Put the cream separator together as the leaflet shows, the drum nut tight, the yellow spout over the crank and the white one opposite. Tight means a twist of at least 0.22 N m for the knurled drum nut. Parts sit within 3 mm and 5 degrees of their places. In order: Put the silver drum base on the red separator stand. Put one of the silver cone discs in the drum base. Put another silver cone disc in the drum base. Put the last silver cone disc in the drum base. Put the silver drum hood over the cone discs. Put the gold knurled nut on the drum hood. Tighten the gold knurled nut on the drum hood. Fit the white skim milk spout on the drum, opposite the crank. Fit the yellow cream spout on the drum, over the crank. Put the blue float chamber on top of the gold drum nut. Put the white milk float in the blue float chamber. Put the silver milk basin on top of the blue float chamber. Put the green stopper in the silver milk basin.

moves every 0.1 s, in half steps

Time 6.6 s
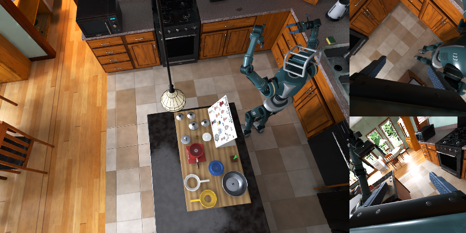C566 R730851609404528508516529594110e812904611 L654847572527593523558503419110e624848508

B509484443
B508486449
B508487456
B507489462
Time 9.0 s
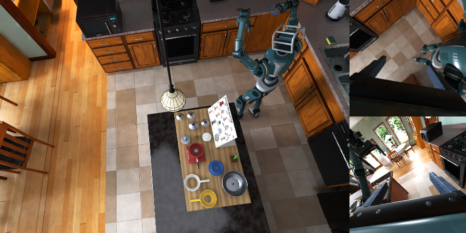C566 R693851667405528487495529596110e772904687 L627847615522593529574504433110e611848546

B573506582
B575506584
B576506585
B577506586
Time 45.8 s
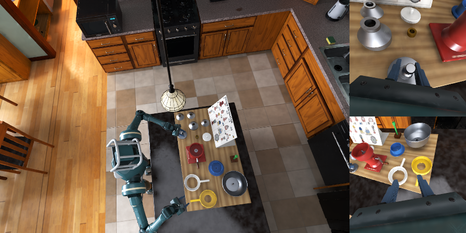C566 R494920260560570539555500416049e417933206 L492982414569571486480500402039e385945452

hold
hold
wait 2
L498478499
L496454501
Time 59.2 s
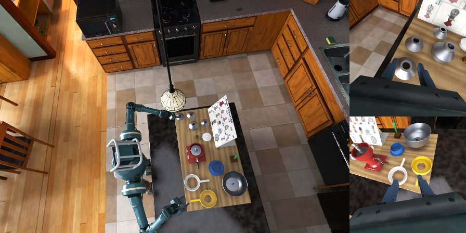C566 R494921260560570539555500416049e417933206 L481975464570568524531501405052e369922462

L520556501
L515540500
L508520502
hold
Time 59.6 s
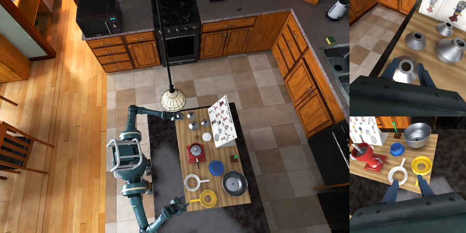C566 R494920260560570539555500416049e417933206 L484982465570567524531500405052e371931459

L500500500
L498500499500500500460
L500500500500500500460
L500500500500500500460
L500502500499500502460
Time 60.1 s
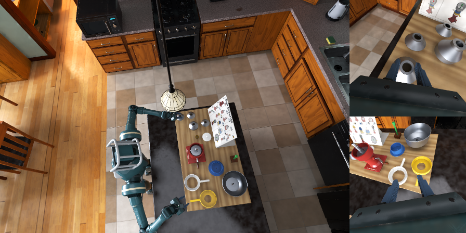C566 R494920260560570539555500416049e416933206 L484981465570567524531501405036e371931459

L498508499499500502490
L498508499499500502490
L498508499499500502490
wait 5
L498476499
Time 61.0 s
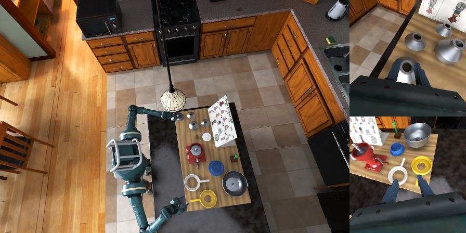C566 R494920260560570539555500416049e416933206 L484981465570567524531501405035e371931460

L498448499
L501430502
L500442500
L500466500
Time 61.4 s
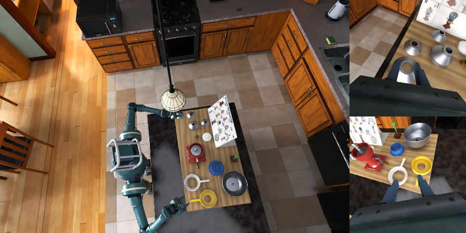C566 R494920260560570539555500416049e417933206 L483971465570568523531501405035e371923462

L500488500
hold
hold
L508480479500504500500
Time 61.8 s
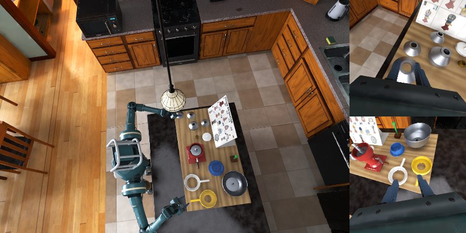C566 R494920260560570539555500416049e417933206 L483968464570568523531501405035e371922463

L517460455500508500500
L524440434500512500500
L530432423500514500500
L531428419500514500500
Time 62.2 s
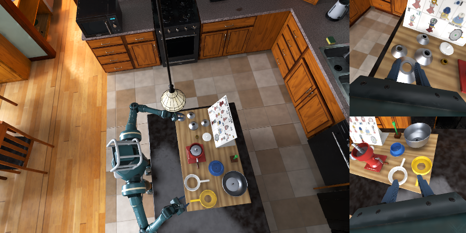C566 R494920260560570539555500416049e417933206 L489955451571568517523501403035e376925462

L530428415500514500500
L530426415501514498500
L529428417501514498500
L532432415500514500500
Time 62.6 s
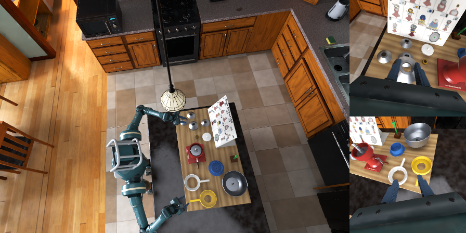C566 R494920260560570539555500416049e417933206 L495940433573568511513501401035e391932459

L533436412498514499500
L534442406498516499500
L535450404500516500500
L535458402500514500500
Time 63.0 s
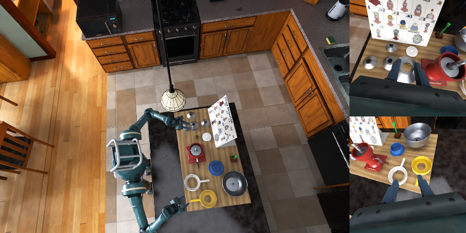C566 R494920260560570539555500416049e417933206 L502929414573568502503501400035e411934451

L536464398500514500500
L536474394500516500500
L536484394498516499500
L536492392498514499500
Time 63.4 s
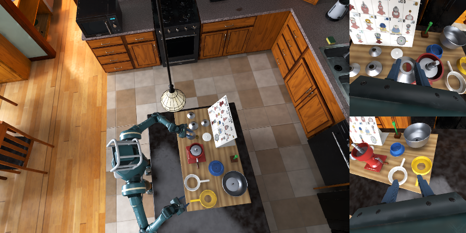C566 R494920260560570539555500416049e417933206 L509924394573568495493500400035e428933440

L538496394501514498500
L538498394501514498500
L535498396498514499500
L527500416498510499500
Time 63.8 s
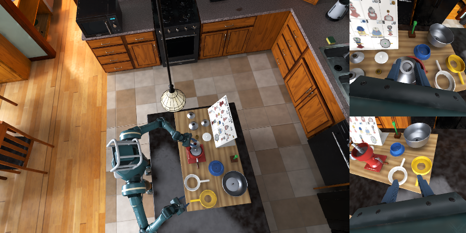C566 R494920260560570539555500416049e417933206 L517924373572568488484500401035e440931426

L520500441500508500500
L510498470
hold
L500500500
hold
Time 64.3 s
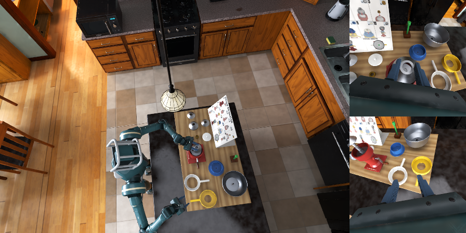C566 R494920260560570539555500416049e417933206 L520924364572568486480500402035e444930421

hold
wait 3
L497514503499500498500
L495526505
L497534503
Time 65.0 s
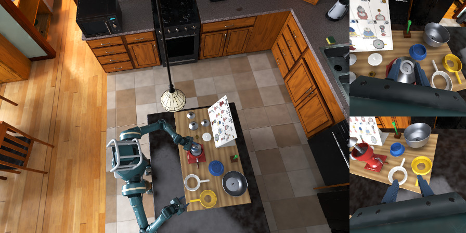C566 R494921260560570539555500416049e417933206 L520927365573567485480500402035e442932422

L499532502
L500544500
L498556499
L498558499
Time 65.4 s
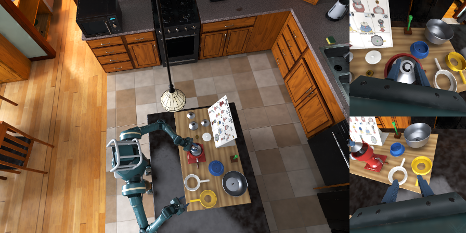C566 R494921260560570539555500416049e416933206 L520936365573567485480500402035e439937423

L500550500
L500540500
L500528500
L500514500
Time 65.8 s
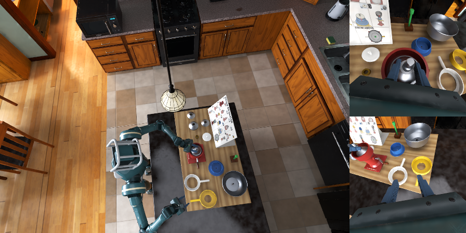C566 R494920260560570539555500416049e416933206 L520944365573567485480500402035e436941424

L500504500
hold
hold
L500504500500500500516
hold
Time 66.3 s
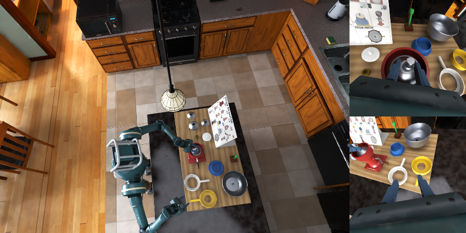C566 R494920260560570539555500416049e416933206 L520944365573567485480500402040e436941424

hold
hold
hold
hold
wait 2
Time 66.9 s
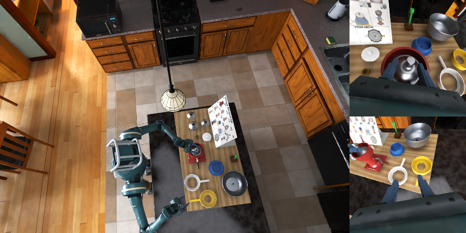C566 R494920260560570539555500416049e416933206 L520945365573567485480500402051e436942424

L491472502
L480446511e507484506
L460452541500496500500
L443480571499492502500
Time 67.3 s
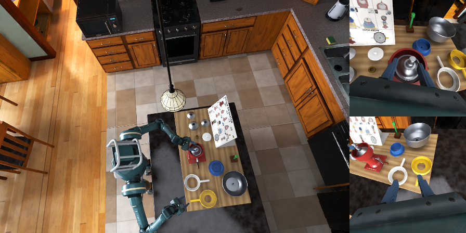C566 R494921260560570539555500416049e416933206 L514937370573567487482500402051e435940427

L436498588499490502500
L436504596502490501500
L444512599502490501500
L457518602500490500500
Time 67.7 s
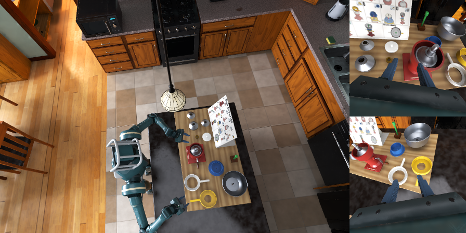C566 R494920260560570539555500416049e416933206 L502937387574567491488500401051e421940441

L475526607499488502500
L489532609499488502500
L501536608500490500500
L509538610502490501500
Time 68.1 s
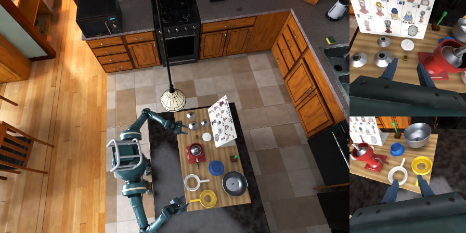C566 R494920260560570539555500416049e416933206 L499944412574567497496500400051e403937453

L512538607502490501500
L514538606500490500500
L514540608500490500500
L514540608500488500500
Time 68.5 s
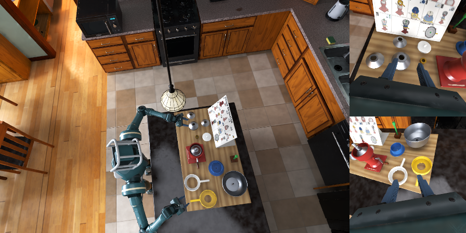C566 R494920260560570539555500416049e416933206 L502952435574567503503500400051e393934458

L514538606500488500500
L514538608500490500500
L512538605502490501500
L512536601502490501500
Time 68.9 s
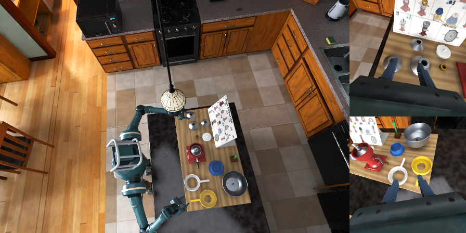C566 R494920260560570539555500416049e416933206 L504959454573568508510500401051e390932459

L511530582500492500500
L507522558500494500500
L504510530
L501502511
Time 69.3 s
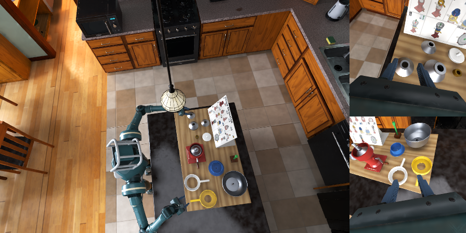C566 R494920260560570539555500416049e416933206 L505964467573568511514500401051e390932459

hold
hold
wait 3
L510526501
L520552503
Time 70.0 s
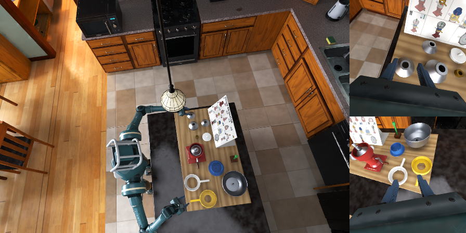C566 R494920260560570539555500416049e416933206 L506968467573568511514500401051e391933458

L524568503
L524564503
L520554501
L514540502
